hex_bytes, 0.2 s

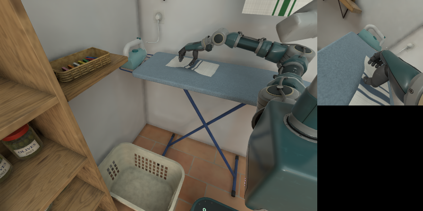R 155 387 875, -23 95 20, -86 -29 42, 45, tips 15 17 124, 21 76 125, 4 77 125, -13 77 122, -27 79 110. Camera 1320, 0 63 78, 100 0 0

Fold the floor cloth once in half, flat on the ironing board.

7C67C38BF800800800891800800800800800800800800800800800800800800800
